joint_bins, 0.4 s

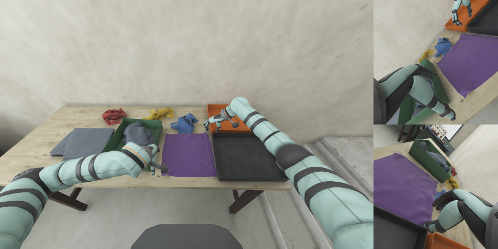R joints 59 30 -35 53 107 -85 -33, 599 -143 910, -1 1 -100, 27 96 1, 39, tips 13 13 104, 18 65 105, 3 66 105. L joints 45 47 -52 138 74 -129 125, 377 128 964, 0 0 -100, -100 -1 0, 81, tips 12 11 103, 18 -89 104, 3 -89 105. Torso joints 292. Base. Head 0 40. Camera 116 0 1428, 71 0 -70, 0 -100 0

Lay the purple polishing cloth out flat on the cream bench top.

166 98 137 28 143 110 57 124 128 128 128 128 128 128 128 128 128 128 128 128 129 129 127 129 255 128 128 128 128 128 128 128 128 128 128 128 128 128 128 128
